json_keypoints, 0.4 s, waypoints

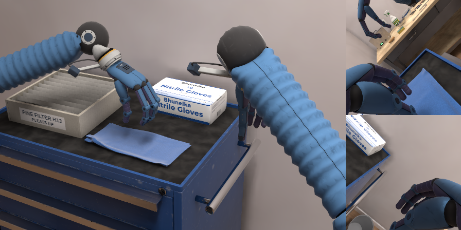R 691 -316 1126, 0 0 -100, 100 -3 0, 50, tips 15 9 144, 23 73 142, 6 74 142, -10 74 138. L 755 14 1040, 0 -14 -99, 4 99 -14, 44, tips 15 -12 144, 23 -71 142, 6 -71 142, -10 -71 137. Camera -190 -600 1639, 78 41 -47, 46 -89 -1
{"right": {"points": [690.8, -315.7, 1245.7, 656.3, -314.8, 1125.6, 725.9, -317.1, 1125.8], "thumb": [14.9, 8.9, 144.0], "index": [22.8, 73.4, 141.9], "middle": [6.2, 73.7, 142.1], "ring": [-10.4, 74.4, 137.6]}, "left": {"points": [754.7, 30.7, 1158.5, 755.7, 45.7, 1035.3, 753.5, -17.5, 1044.1], "thumb": [14.5, -12.1, 144.4], "index": [23.0, -70.9, 142.2], "middle": [6.2, -70.8, 142.4], "ring": [-10.4, -71.4, 137.2]}}

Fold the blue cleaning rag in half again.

{"right": {"points": [691.1, -316.0, 1245.4, 656.7, -315.0, 1125.3, 726.1, -317.3, 1125.5], "thumb": [14.9, 9.0, 143.4], "index": [22.8, 73.1, 141.9], "ring": [-10.4, 74.1, 137.5]}, "left": {"points": [754.1, 4.3, 1097.1, 755.9, 41.4, 978.6, 754.0, -22.6, 975.9], "thumb": [14.6, -12.8, 144.4], "index": [23.0, -71.2, 142.2], "ring": [-10.4, -70.6, 137.2]}}
